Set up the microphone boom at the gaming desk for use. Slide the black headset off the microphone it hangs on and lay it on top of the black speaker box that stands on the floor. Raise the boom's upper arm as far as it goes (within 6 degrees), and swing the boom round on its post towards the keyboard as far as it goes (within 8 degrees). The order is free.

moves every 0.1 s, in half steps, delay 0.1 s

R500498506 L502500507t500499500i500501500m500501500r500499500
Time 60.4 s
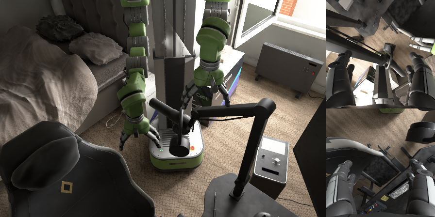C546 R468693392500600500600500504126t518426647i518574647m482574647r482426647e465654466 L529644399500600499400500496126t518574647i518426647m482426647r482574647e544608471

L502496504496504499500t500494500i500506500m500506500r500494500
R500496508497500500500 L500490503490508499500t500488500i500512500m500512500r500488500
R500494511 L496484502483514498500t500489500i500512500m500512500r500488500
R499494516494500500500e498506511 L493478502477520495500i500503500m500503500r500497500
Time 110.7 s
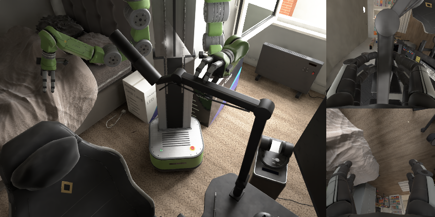C546 R341692492464592484540500409126t518426647i518574647m482574647r482426647e423677526 L525628406436501423497600504027t519531647i518487643m482487644r482531647e563687503

hold
L494492497496496502500
L488494489496492502500
L485496483496488502500
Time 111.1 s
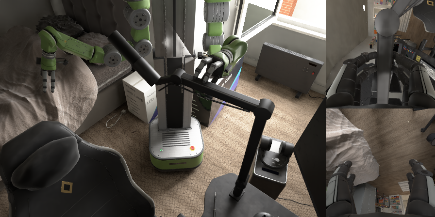C546 R341692492464592484540500409126t518426647i518574647m482574647r482426647e423677526 L525628405438501421497600504027t519530647i518487643m482487644r482530647e562688503

L485500486499488501500
L490500493499492501500
Li500525487m500525486r500458481
hold
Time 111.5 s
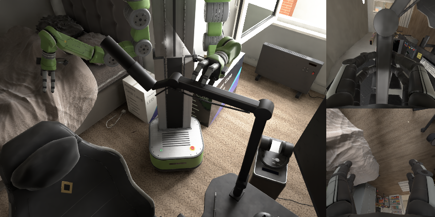C546 R341692492464592484541500409126t518426647i518574647m482574647r482426647e423677526 L523628402444501417496600503027t519529647i518485644m482485644r482529647e559688503

hold
L494498495497496500500
L490498488497490500500
L487498482500488500500
L488498483500488500500
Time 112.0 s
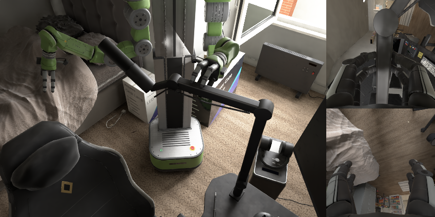C546 R341692492464592484540500409126t518426647i518574647m482574647r482426647e423677526 L522628400446500416496600503027t519529647i518485644m482485644r482529647e558688502

L493498490
hold
hold
hold
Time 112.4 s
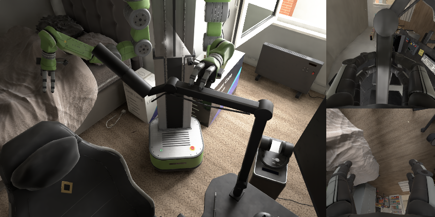C546 R341692492464592484541500409126t518426647i518574647m482574647r482426647e423677526 L521628397451501413496600503027t519529647i518485644m482485644r482528647e556687501

L496498496497494500500
L493498488497490500500
L488498481499488501500
L489498479500488500500
